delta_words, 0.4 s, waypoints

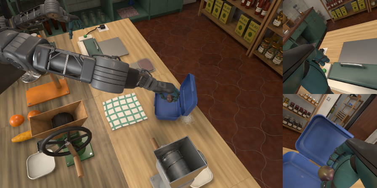R 146 832 659, 30 95 -1, 95 -30 -5, 38, tips 15 21 124, 21 74 125, 4 73 125, -12 68 122. L -401 714 1079, 0 100 0, -42 0 -91, 96, tips 15 12 123, 21 -106 124, 4 -106 125, -13 -107 122. Base. Camera 1790, 0 77 63, 100 0 0

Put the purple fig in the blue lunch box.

R left 2 down 53 away 12 tipaway 0 close 15t501511498i500491498m500498499r500500500 L right 0 B500500500
